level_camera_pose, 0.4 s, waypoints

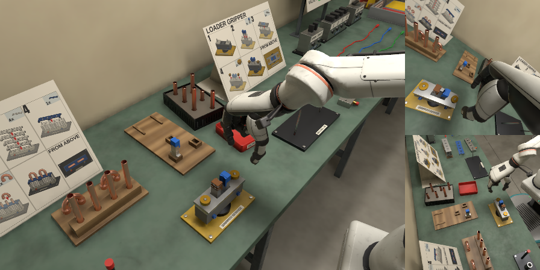R 106 550 584, 0 100 1, -64 0 77, 42, tips 22 21 177, 22 105 178, 9 62 105, -14 57 94, -31 55 84. Base. Camera 724, 1 66 75, 100 -1 0
R526638396500600501436500577042t500500500i500500500m500500500r500500500l500500500 B500500500

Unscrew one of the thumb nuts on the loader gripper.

R523644389501600500443500582034t500507500i500498500m500500501r500501500
